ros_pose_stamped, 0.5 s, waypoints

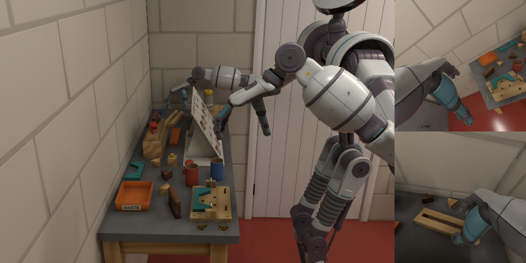R 704 -641 67, 12 36 -93, 95 -32 0, 68, tips 21 14 154, 30 102 155, 6 102 154. L 501 501 385, 0 0 -100, -100 0 0, 119, tips 21 14 152, 30 -130 154, 6 -130 154. Base. Camera 692 1511 815, -5 -92 -39, -100 5 0
right_pose: {position: {x: 0.7042, y: -0.6409, z: 0.0673}, orientation: {x: -0.796, y: -0.574, z: -0.154, w: 0.113}}
right_gripper: {position: 0.0677}
right_thumb: {thumb_x: 0.0213, thumb_y: 0.0141, thumb_z: 0.1536}
right_index: {index_x: 0.0297, index_y: 0.1021, index_z: 0.1549}
right_middle: {middle_x: 0.0059, middle_y: 0.1023, middle_z: 0.1542}
left_pose: {position: {x: 0.5012, y: 0.5007, z: 0.3852}, orientation: {x: 0.707, y: -0.707, z: 0.000, w: 0.000}}
left_gripper: {position: 0.1190}
left_thumb: {thumb_x: 0.0214, thumb_y: 0.0135, thumb_z: 0.1519}
left_index: {index_x: 0.0299, index_y: -0.1296, index_z: 0.1536}
left_middle: {middle_x: 0.0058, middle_y: -0.1301, middle_z: 0.1545}
base: {forward: 0.0000, left: 0.0000, turn_left: 0.000}

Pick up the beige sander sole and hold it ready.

right_pose: {position: {x: 0.7063, y: -0.6426, z: 0.0481}, orientation: {x: -0.797, y: -0.574, z: -0.153, w: 0.112}}
right_thumb: {thumb_x: 0.0214, thumb_y: 0.0137, thumb_z: 0.1536}
right_index: {index_x: 0.0297, index_y: 0.1023, index_z: 0.1549}
right_middle: {middle_x: 0.0059, middle_y: 0.1017, middle_z: 0.1545}
left_pose: {position: {x: 0.5012, y: 0.5006, z: 0.3852}, orientation: {x: 0.707, y: -0.707, z: 0.000, w: 0.000}}
base: {forward: 0.0000, left: -0.0002, turn_left: 0.000}
